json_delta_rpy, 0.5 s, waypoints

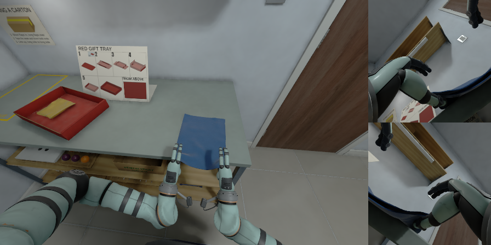R 458 -76 828, 97 6 -24, 24 2 97, 65, tips 13 1 105, 18 78 105, 4 78 105. L 457 82 829, 97 -4 -24, -24 2 -97, 65, tips 13 0 105, 18 -78 105, 4 -78 105. Base. Head 8 36. Camera 177 12 1312, 67 11 -73, 14 -99 -3

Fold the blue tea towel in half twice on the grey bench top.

{"right": {"position": {"x": -3.1, "y": 0.4, "z": -16.2}, "grip": 0.42, "thumb": {"thumb_x": 0.1, "thumb_y": 15.4, "thumb_z": 0.1}, "index": {"index_x": 0.0, "index_y": -17.7, "index_z": 0.0}, "middle": {"middle_x": 0.0, "middle_y": -18.8, "middle_z": 0.1}}, "left": {"position": {"x": -4.0, "y": 0.2, "z": -16.4}, "grip": 0.42, "thumb": {"thumb_x": 0.1, "thumb_y": -15.9, "thumb_z": 0.1}, "index": {"index_x": 0.0, "index_y": 17.8, "index_z": 0.1}, "middle": {"middle_x": 0.0, "middle_y": 19.4, "middle_z": 0.1}}, "base": {"forward": 0.0, "left": 0.1, "turn_left": 0.0}}
